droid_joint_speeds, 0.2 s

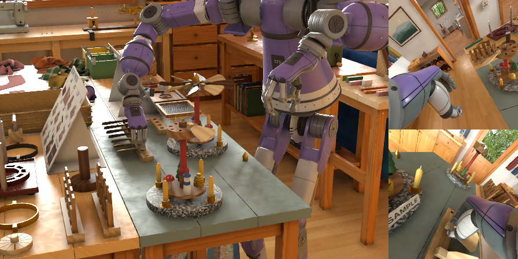R joints 83 74 -108 93 131 -25 -78, 384 -329 40, 0 0 -100, 53 85 0, 1, tips 15 35 124, 16 59 125, 6 43 74, -10 40 66. L joints 103 75 -77 103 84 -59 10, 517 324 327, 1 -2 -100, -94 34 -2, 44, tips 15 -17 124, 23 -76 125, 7 -76 125, -10 -40 66. Torso joints 482. Base. Camera 1581 1000 701, -70 -63 -32, -67 75 -2

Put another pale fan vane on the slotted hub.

[0.00, 0.00, 0.00, 0.00, 0.00, 0.00, 0.00, 1.00, 0.012, 0.102, -0.042, 0.019, -0.097, -0.043, 0.001, 0.000, -0.016, 0.000, 0.000, -0.018, 0.00, 0.00, 0.00, 0.00, 0.00, 0.00, 0.00, 0.54, 0.000, 0.000, 0.000, 0.000, 0.000, 0.000, 0.000, 0.000, 0.000, 0.000, 0.000, 0.000, 0.000, 0.000, 0.000, 0.00]
